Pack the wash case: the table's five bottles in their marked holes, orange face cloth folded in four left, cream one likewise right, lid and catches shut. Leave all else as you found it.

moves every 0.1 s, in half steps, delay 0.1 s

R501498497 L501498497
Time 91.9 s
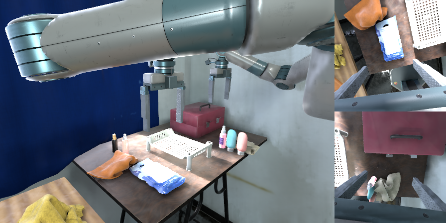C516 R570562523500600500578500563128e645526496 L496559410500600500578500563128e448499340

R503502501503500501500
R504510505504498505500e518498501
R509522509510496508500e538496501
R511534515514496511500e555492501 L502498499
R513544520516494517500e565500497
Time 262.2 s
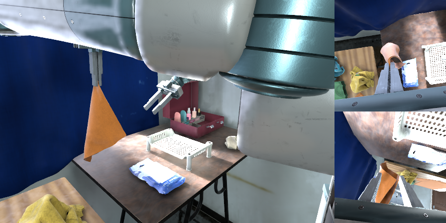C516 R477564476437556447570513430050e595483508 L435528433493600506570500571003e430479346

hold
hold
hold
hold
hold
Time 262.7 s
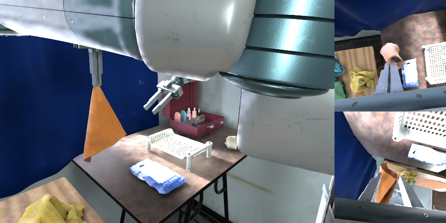C516 R477564476437556447570513430050e595483508 L435528433493600506570500571003e430479346

hold
hold
hold
hold
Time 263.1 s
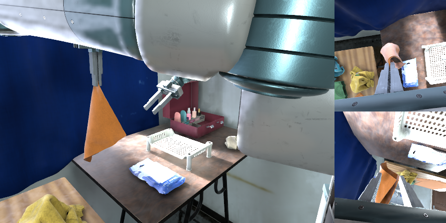C516 R477564476437556447570513430050e595483508 L435528433493600506570500571003e430479346

hold
hold
hold
hold
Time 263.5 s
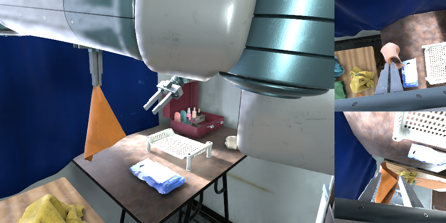C516 R477564476437556447570513430050e595483508 L435528433493600506570500571003e430479346

hold
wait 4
R505498502503502501500
R510498508
R516498517503506501500
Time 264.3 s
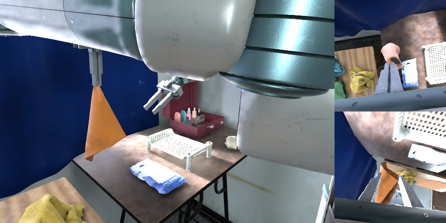C516 R478564476436557448570514430050e595483508 L434528433493600506570500571003e430479346

R522498525502508499500e518494496
R527498532504510498500
R532498538504512498500
R539498544504514500500
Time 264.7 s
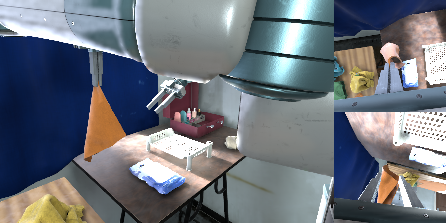C516 R481564481434557451567515427050e599483507 L435529433493600506570500571003e431480346

R545502548503516501500
R548502549503518501500e559512489
R552506547501518502500e558514487
R553508544501520502500
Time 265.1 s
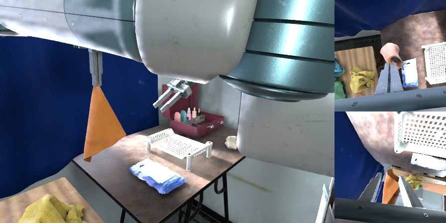C516 R488565489430558458560516422050e608484505 L435528433493600506570500571003e431480346

R555514539499520503500
R554516533497520503500e568538480
R551522525495520504500
R547526516494520505500
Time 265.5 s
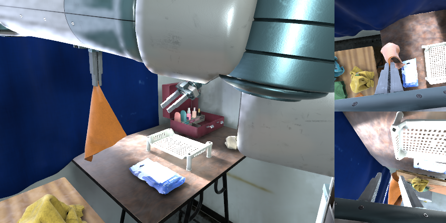C516 R497567496425556466551516415050e620489502 L435528433493600506570500571003e431480346

R540530506490520507500
R530532493488518508500e552570474
R520534482486516508500e543580474 Le503506507
R508536468485512511500e534590474
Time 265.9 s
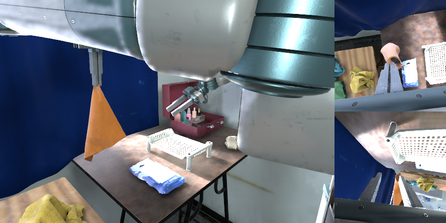C516 R502573497419551471541513410050e630498498 L435529433493600506570500571003e430479346

R493534455483510512500e523596474
R481538438482508514500e515610474
R466538425481506515500e502618475
R457528423482502514500e489610476
